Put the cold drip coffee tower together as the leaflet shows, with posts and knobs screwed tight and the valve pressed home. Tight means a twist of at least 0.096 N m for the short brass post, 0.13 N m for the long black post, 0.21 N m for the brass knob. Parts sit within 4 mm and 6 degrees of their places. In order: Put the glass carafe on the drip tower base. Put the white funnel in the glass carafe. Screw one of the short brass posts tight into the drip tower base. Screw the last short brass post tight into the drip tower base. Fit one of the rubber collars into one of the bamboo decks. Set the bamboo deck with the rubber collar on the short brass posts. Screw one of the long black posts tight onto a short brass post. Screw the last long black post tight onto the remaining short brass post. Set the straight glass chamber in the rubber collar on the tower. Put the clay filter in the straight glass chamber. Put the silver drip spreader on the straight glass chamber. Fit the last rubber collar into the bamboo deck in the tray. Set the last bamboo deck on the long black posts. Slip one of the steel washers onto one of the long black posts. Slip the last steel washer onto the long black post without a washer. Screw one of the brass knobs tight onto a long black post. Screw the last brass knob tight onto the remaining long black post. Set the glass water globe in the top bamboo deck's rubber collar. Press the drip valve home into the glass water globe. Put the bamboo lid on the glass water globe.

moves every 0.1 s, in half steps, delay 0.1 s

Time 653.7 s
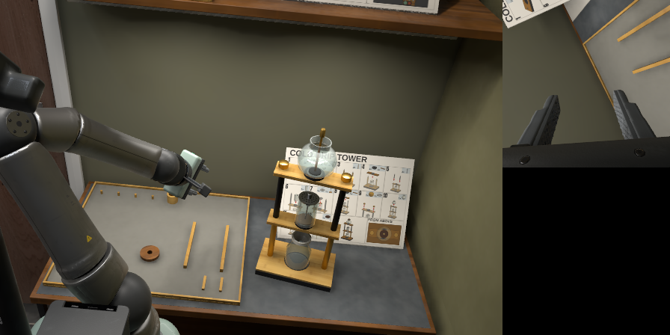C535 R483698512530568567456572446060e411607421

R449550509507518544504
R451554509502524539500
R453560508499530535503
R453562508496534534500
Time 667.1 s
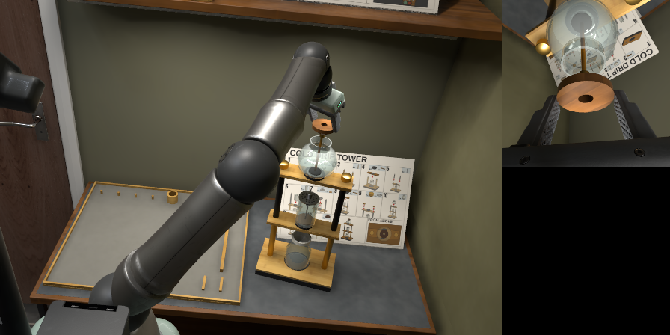C535 R561649516533586538424500565057e510612410

R500506500
hold
hold
hold
R500506500
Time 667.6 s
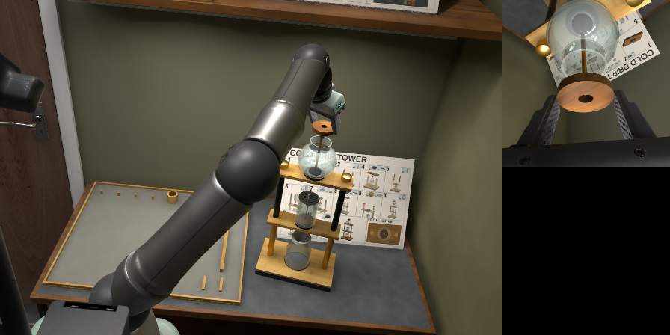C535 R562651516533586538424500565057e510612410

R500512500
R500518500
R500522500
R500524500
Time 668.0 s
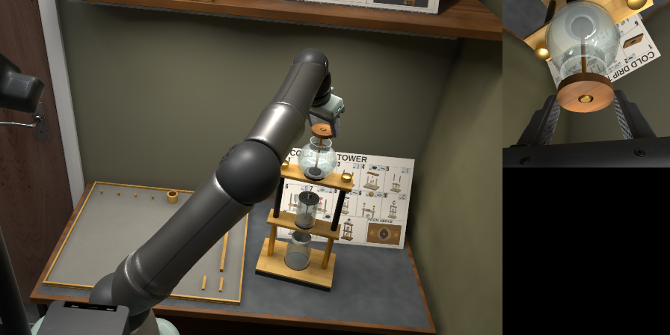C535 R561654516533586538424500565057e511612410

R500522500
R500518500
R500512500
R500508500
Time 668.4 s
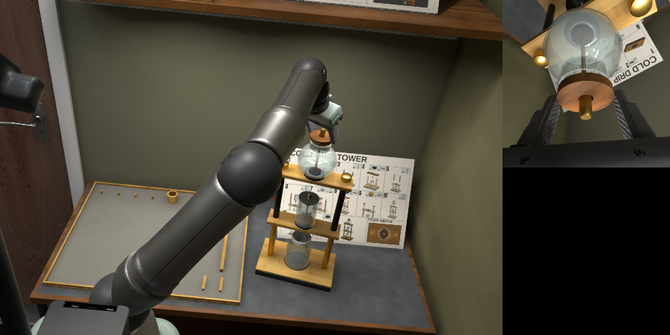C535 R561658516533586538424500565057e511612409

hold
R500502500
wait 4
R500502500
hold
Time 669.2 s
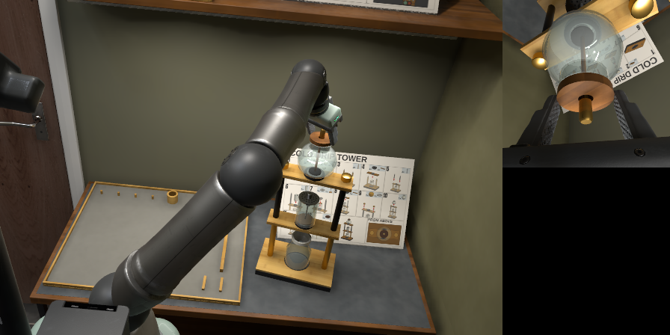C535 R561659516533586538424500565057e511612409

hold
hold
R500502500
hold
R500502500
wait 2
R500502500500500500521
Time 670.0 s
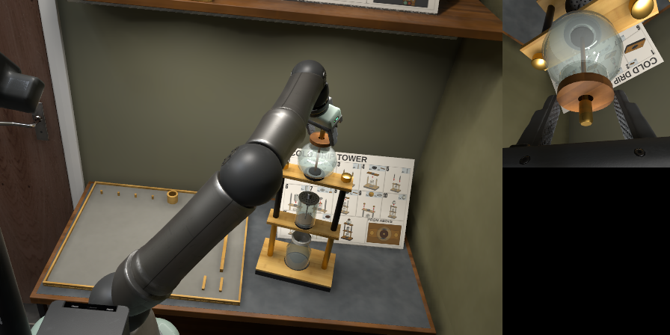C535 R561660516533586538424500565057e511612409

R500500500
hold
hold
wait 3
R499494498
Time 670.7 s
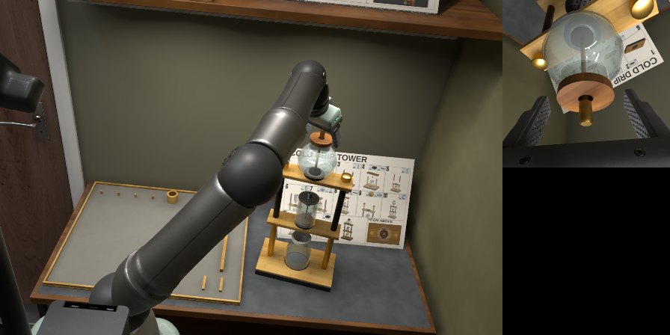C535 R561660516533586538424500565078e511612409

R497486497
R494476493
R494472491
R496476493
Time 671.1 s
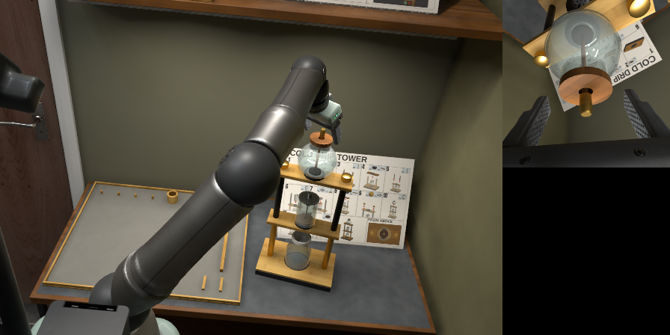C535 R561657515533586538424500565078e510612408

R497482497
R499490498
hold
hold
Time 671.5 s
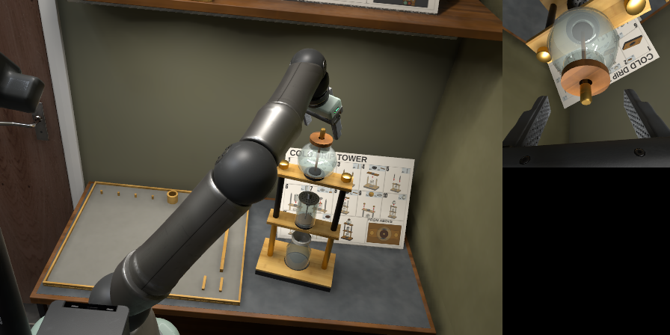C535 R560652514533586538424500565078e509611408

hold
R491496490500500500504
R480492478
R468484465
R462482458500500500503
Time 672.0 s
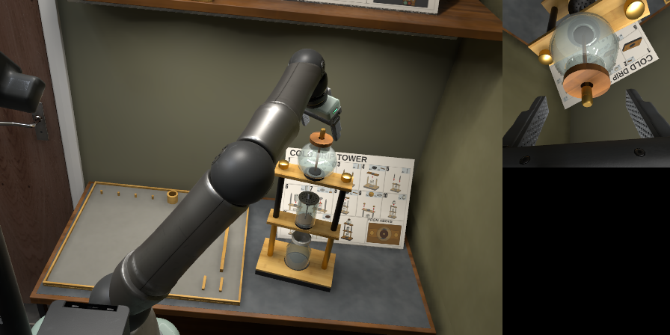C535 R558652512533586538424500565082e507609405

R461480452
R461480452498500501503
R459482455e466486455
R460482457
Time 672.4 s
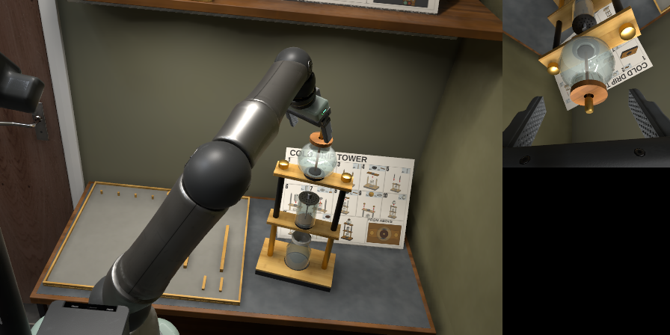C535 R550647502533586538424500565088e497604396

R468484463
R476488473
R488494487
R498498494501500502505
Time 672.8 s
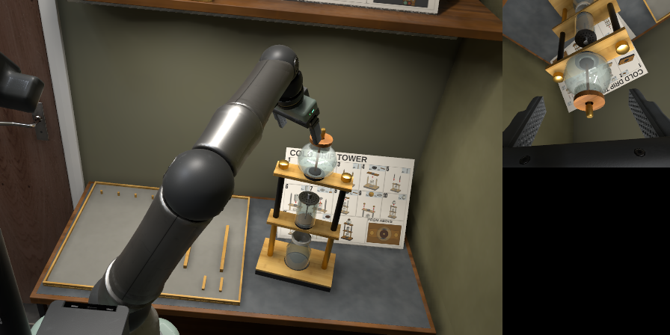C535 R542644494534586538424501565088e492603387

R500500500
hold
R500500500500500500497
hold
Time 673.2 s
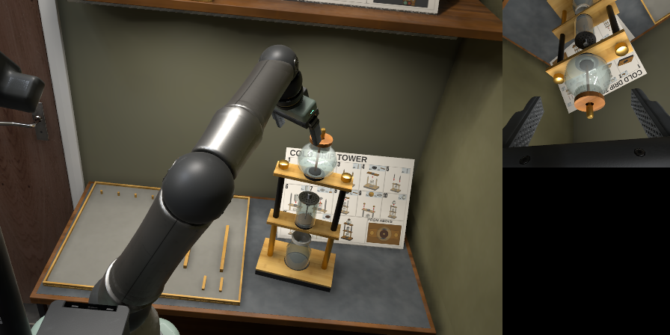C535 R542644493533586538424500565093e492603387

hold
hold
hold
hold
